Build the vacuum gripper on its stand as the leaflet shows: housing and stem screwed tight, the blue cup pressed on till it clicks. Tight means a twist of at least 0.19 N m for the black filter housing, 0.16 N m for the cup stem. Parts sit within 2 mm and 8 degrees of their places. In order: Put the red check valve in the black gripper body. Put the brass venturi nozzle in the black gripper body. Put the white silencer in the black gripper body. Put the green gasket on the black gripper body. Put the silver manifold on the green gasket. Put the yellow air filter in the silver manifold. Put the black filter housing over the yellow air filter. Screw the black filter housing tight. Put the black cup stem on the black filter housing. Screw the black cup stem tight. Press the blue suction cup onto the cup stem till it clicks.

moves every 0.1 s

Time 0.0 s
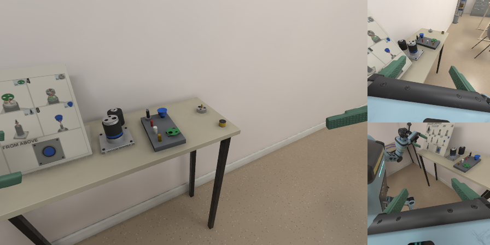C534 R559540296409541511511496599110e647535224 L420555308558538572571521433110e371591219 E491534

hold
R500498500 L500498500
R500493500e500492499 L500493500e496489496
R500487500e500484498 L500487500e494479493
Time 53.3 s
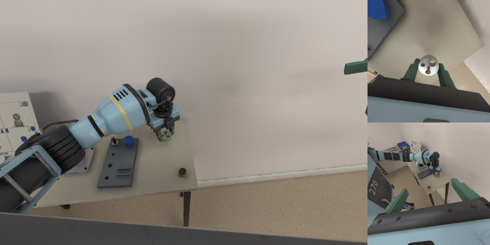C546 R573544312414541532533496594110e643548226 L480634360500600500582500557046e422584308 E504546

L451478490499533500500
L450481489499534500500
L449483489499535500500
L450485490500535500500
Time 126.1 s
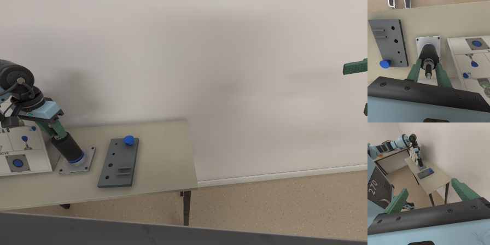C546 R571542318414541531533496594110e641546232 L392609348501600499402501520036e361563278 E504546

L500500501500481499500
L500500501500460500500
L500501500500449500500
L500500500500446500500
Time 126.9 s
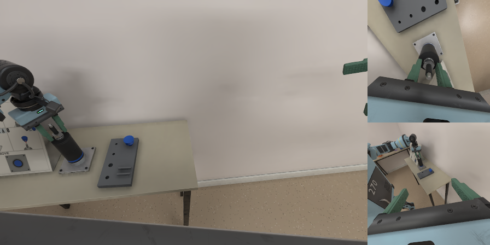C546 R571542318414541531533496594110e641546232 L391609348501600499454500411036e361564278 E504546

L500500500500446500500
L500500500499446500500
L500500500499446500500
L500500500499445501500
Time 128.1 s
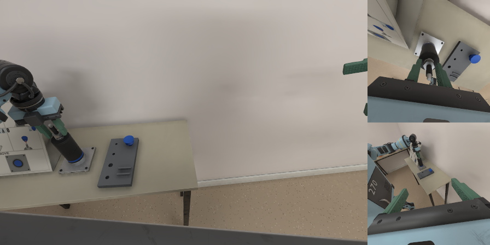C546 R571542318414541531533496594110e641546232 L391609348501600499593499536036e362568278 E504546

L500500500499446501500
L500500500499446500500
L500501500500446500500
L500500500500446501500
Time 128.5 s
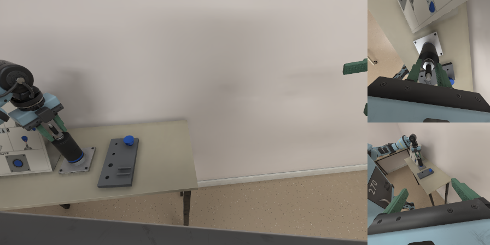C546 R571542318414541531533496594110e641546232 L391609348502600500538500592036e363569278 E504546

L500500500499446501500
L500500500499447500500
L500500500499464500500
L500500500500485500500
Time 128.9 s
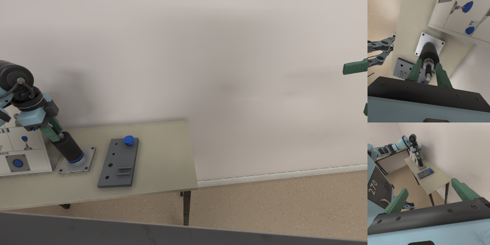C546 R571542318414541531533496594110e641546232 L391609348502600499470501595036e364571278 E504546

hold
L500500500
L500500500500501500464
hold
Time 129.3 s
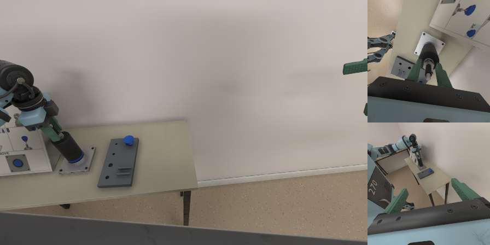C546 R571542318414541531533496594110e641546232 L391609348502600500467501594032e364571278 E504546

hold
hold
L500500501500501500500
L500500501500518500500
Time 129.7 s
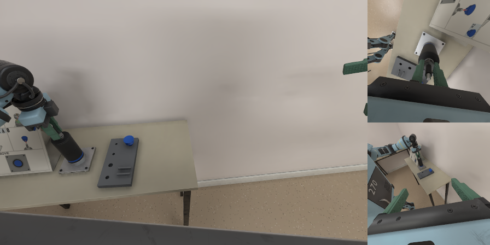C546 R571542318414541531533496594110e641546232 L391609348502600499468501595023e364571278 E504546

L500500500500539500500
L500500500501551500500
L500500500501554499500
L500500501501554499500
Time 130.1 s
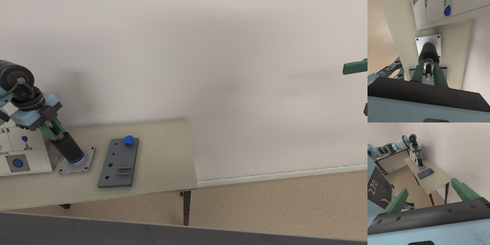C546 R571542318414541531533496594110e641546232 L391609348501600499534501594023e363569278 E504546

L500500501501554499500
L500500501501554499500
L500500500501554499500
L500500500501554499500
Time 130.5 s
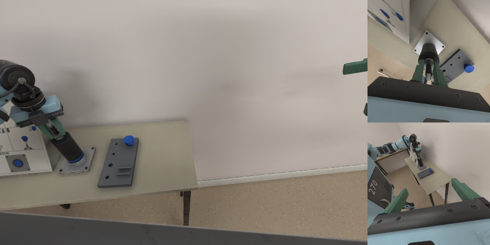C546 R571542318414541531533496594110e641546232 L391609348500600499591500541023e363568278 E504546

L500500500501555498500
L500500500501555498500
L500500500501554498500
L500500500501554498500
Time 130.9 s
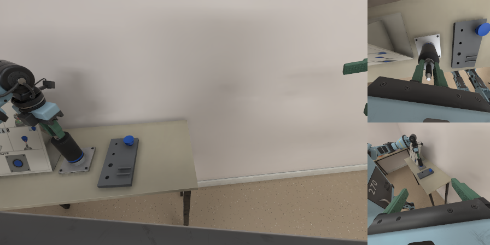C546 R571542318414541531533496594110e641546232 L391609348500600499593499462023e362567278 E504546

L500500500501554499500
L500500500500554499500
L500500500500554499500
L500500500501554499500
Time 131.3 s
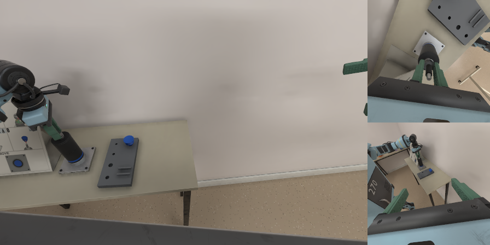C546 R571542318414541531533496594110e641546232 L392609348500600499537499407023e362565278 E504546

L500500500500554498500
L500500500500555498500
L500500500500555499500
L500500500501554499500
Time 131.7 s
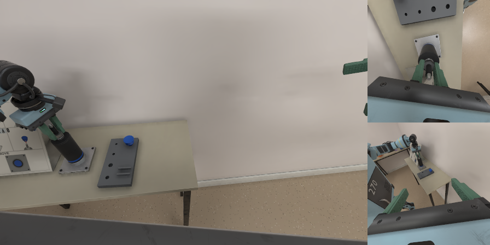C546 R571542318414541531533496594110e641546232 L392609348501600499458500409023e361564278 E504546

L500500500501554499500
L500500500500554499500
L500500500501554499500
L500500500501554499500
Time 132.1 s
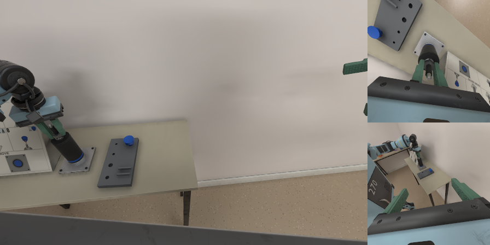C546 R571542318414541531533496594110e641546232 L392609348501600499406500467023e361564278 E504546

L500500500500553499500
L500500500500536499500
L500500500500515499500
hold
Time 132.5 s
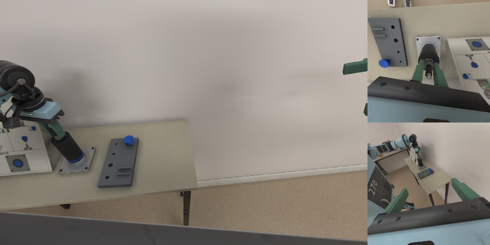C546 R571542318414541531533496594110e641546232 L392609348500600499402500519023e361563278 E504546

hold
L500500500500500499515
L500500500500500499513
hold
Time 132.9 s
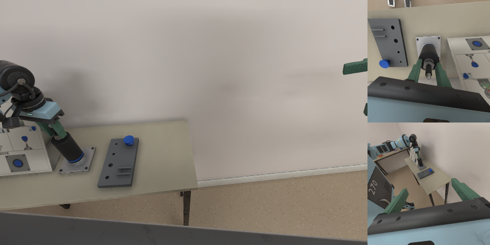C546 R571542318414541531533496594110e641546232 L392609348501600499402501519036e361563278 E504546

hold
L500500500500498499500
L500500500500482500500
L500500500500461500500
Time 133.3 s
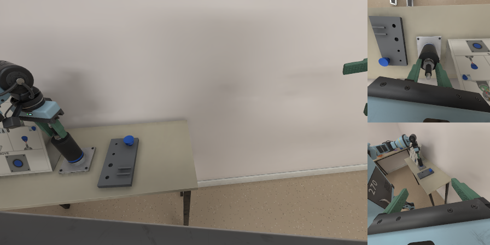C546 R571542318414541531533496594110e641546232 L391609348501600500400501508036e361563278 E504546

L500500500499449500500
L500500500499446500500
L500500500499446501500
L500500500499446501500
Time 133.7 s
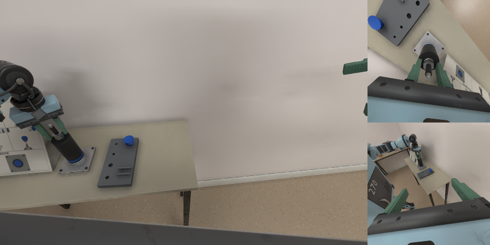C546 R571542318414541531533496594110e641546232 L391609348501600499423501436036e361564278 E504546

L500500501500446500500
L500500500500446500500
L500500500499446500500
L500500500499446501500
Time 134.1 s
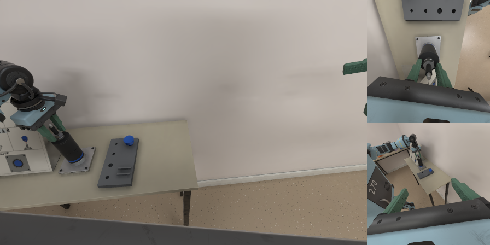C546 R571542318414541531533496594110e641546232 L391609348502600499493500400036e362565278 E504546

L500500500499446501500
L500500500499446500500
L500501500500445500500e500499500
L500500500500445501500
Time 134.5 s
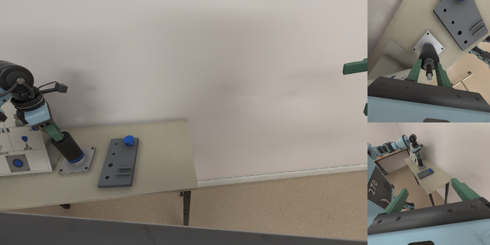C546 R571542318414541531533496594110e641546232 L391610348502600499567498426036e362566278 E504546

L500499500499446501500
L500501500499446500500
L500500500499446500500
L500500500499446501500
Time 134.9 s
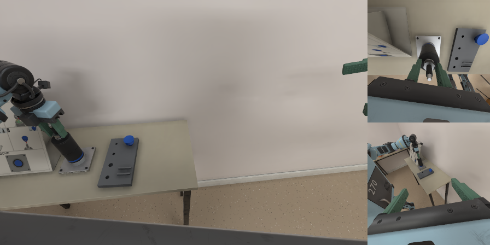C546 R571543318414541531533496594110e641546232 L391610349502600499600498497036e362567278 E504546

L500500500499446501500
L500500500500446501500
L500500500500446501500
L500500500499446500500
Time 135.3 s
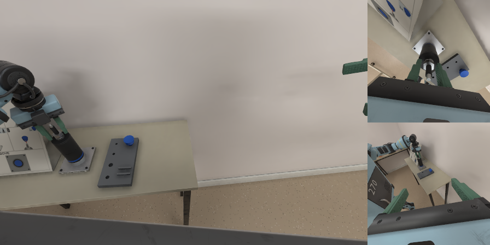C546 R571543318414541531533496594110e641546232 L391610349501600500571499570036e363568278 E504546

L500500500499446500500
L500500500499446501500
L501500500499446501500
L501500500500447500500
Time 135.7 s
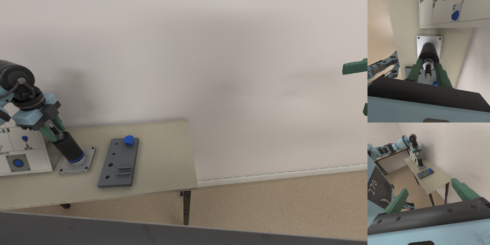C546 R571543318414541531533496594110e641546232 L391610349501600499499501600036e363570278 E504546

L500500500500464500500
L499500500500485500500
L500500500
hold
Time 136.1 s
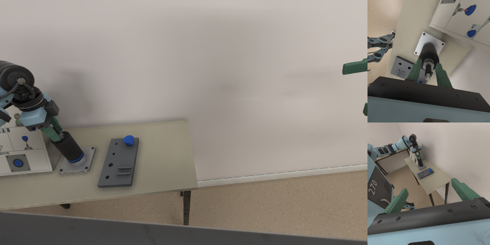C546 R571543318414541531533496594110e641546232 L391610349502600500467501594036e363571278 E504546

L500500500500500500464
hold
hold
hold
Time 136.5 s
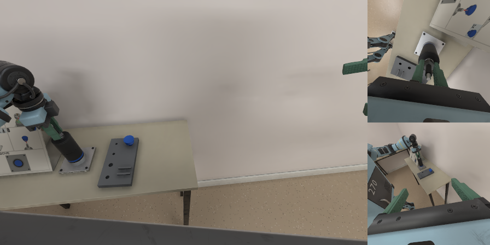C546 R571543318414541531533496594110e641546232 L391610349502600500467501594023e363571278 E504546

L500500500500502500500
L500500500500519500500
L500500500500540500500
L500500500500551500500
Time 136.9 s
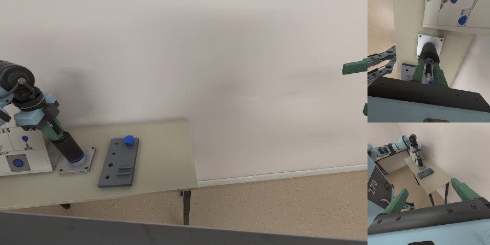C546 R571543318414541531533496594110e641546232 L392610349501600499505501600023e363570278 E504546

L500500500501553500500
L500500501501554499500
L500500501501554499500
L500500501501554499500
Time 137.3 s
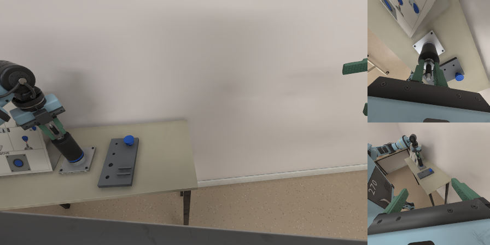C546 R571543318414541531533496594110e641546232 L392610349501600499575500566023e363569278 E504546

L500500501501554499500
L500500501501554499500
L500500501501555498500
L500500501501555498500
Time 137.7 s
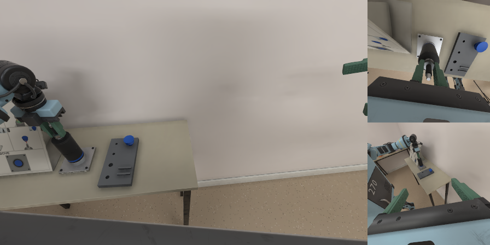C546 R571543318414541531533496594110e641546232 L391610349500600499600499491023e362567278 E504546

L500500501501554498500
L500500501501554498500
L500500501501554498500
L500500500501554498500
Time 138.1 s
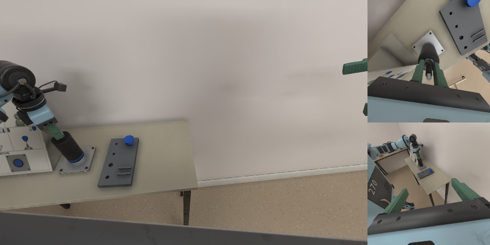C546 R571543318414541531533496594110e641546232 L391610349500600499563499422023e362566278 E504546

L500500500501554498500
L500500500500554499500
L500500500500554499500
L500500500501554499500
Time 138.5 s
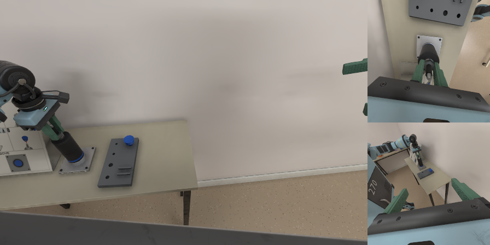C546 R571543318414541531533496594110e641546232 L392610349501600499488499401023e362565278 E504546

L500500500501555499500
L500500500500555499500
L500500500500554499500
L500500500501554499500
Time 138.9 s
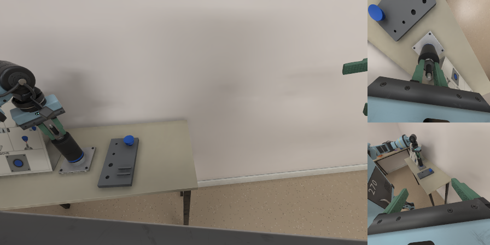C546 R571543318414541531533496594110e641546232 L391610349500600499420500440023e361564278 E504546

L500500500500554498500
L500500500500554499500
L500500500501553499500
L500500500501536499500
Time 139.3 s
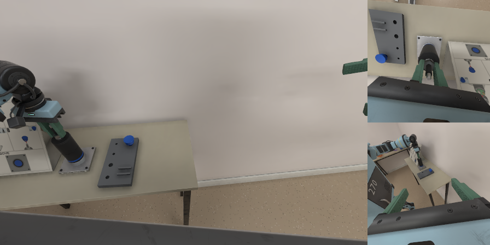C546 R571543318414541531533496594110e641546232 L392610349501600499401501513023e361563278 E504546

L500500500500515499500
hold
hold
L500500500500500499515
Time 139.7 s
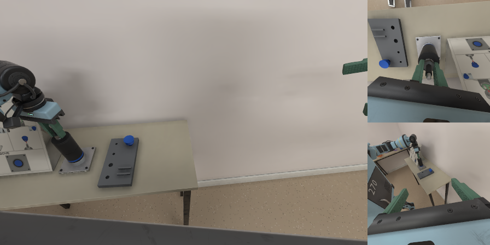C546 R571543318414541531533496594110e641546232 L392610349501600499402501519023e361563278 E504546

L500500500500500499513
hold
hold
L500500500500498500500
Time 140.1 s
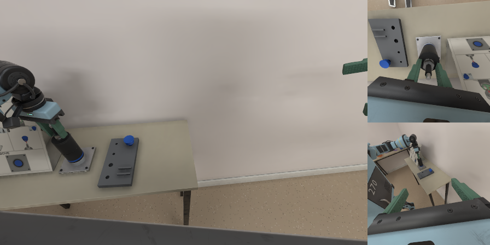C546 R571543318414541531533496594110e642546232 L392610349501600499402501519036e361563278 E504546

L500500500500482500500
L500500500500461500500
L500500500500449500500
L500501500499446500500
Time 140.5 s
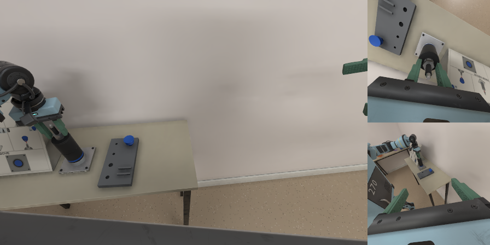C546 R571543318414541531533496594110e641546232 L391610349502600500408501462036e361563278 E504546

L500501500499446500500
L500500500499446501500
L500499500499446501500
L500500500499446500500
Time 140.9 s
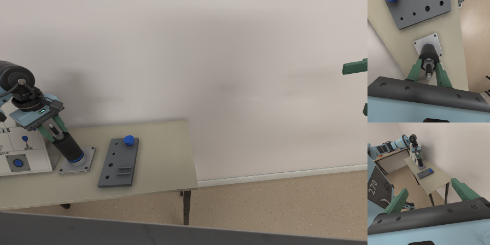C546 R571543318414541531533496594110e641546232 L391610349501600499463500407036e362565278 E504546

L500500500500446500500
L500500500500446501500
L500500500499446501500
L500500500499445500500
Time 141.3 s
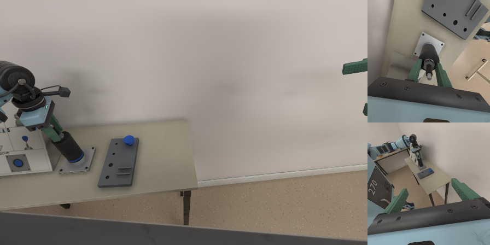C546 R571543318414541531533496594110e641546232 L392610349501600499542499409036e362566278 E504546

L500500500499445500500
L500500500499446501500
L500500500500446501500
L500500500500446501500
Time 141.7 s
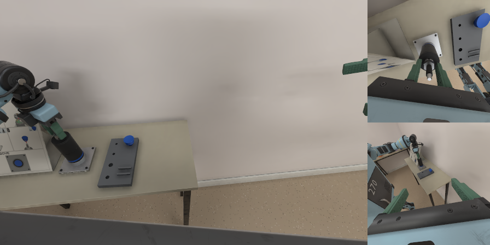C546 R571543318414541531533496594110e641546232 L391610349501600500595499468036e362567278 E504546

L500500500499446500500
L501500500499446500500e500500501
L500500500499446501500
L500500500500446501500
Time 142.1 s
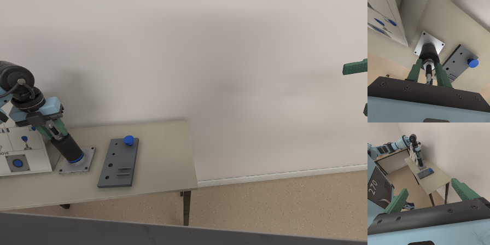C546 R571542318414541531533496594110e641546232 L391610348501600499589499546036e362567278 E504546

L500500500500446500500
L500500500499446500500
L500500500499446501500
L500501500499446501500
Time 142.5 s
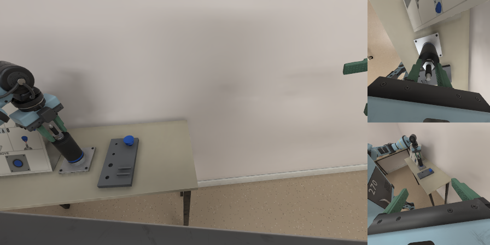C546 R571542318414541531533496594110e641546232 L391610348501600499529500596036e363569278 E504546

L500500500499446500500
L500499500499447500500
L500500500500464501500
L500501500500485501500
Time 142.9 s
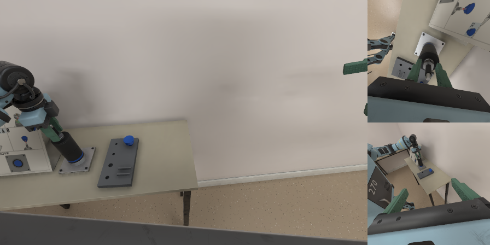C546 R571542318414541531533496594110e641546232 L391610348501600500468501595036e363570278 E504546

hold
hold
L500500500500501500464
hold
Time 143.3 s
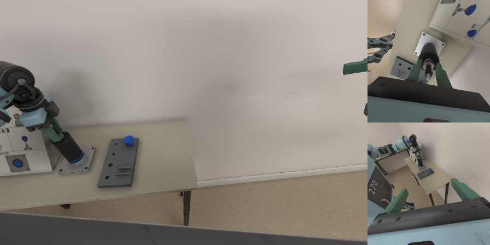C546 R571542318414541531533496594110e641546232 L391610348501600499467501594028e363571278 E504546

hold
hold
L500500501500501500500
L500500501500517499500
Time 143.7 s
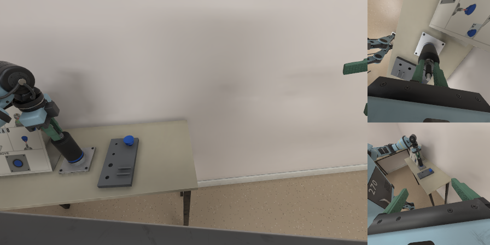C546 R571542318414541531533496594110e641546232 L391610348501600499471501596023e363571278 E504546

L500500500500539499500
L500500500501551499500
L500500500501553499500
L500500500501554499500
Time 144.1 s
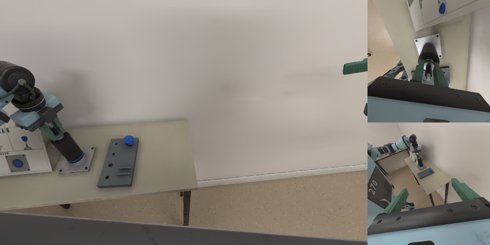C546 R571542318414541531533496594110e641546232 L391610348501600499542500591023e363569278 E504546

L500500500501554499500
L500500500501554499500
L500500500501553499500
L500500500501553499500
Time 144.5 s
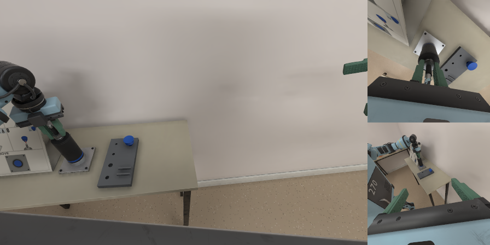C546 R571542318414541531533496594110e641546232 L391610348500600499594500533023e362568278 E504546

L500500500501554498500
L500500500500554498500
L500500500500554499500
L500500500501554498500
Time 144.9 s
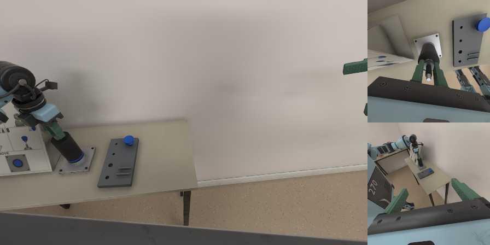C546 R571542318414541531533496594110e641546232 L391610348500600499589499455023e362566278 E504546

L500500500500553498500
L500500500500553499500
L500500500500554499500
L499500500500554499500
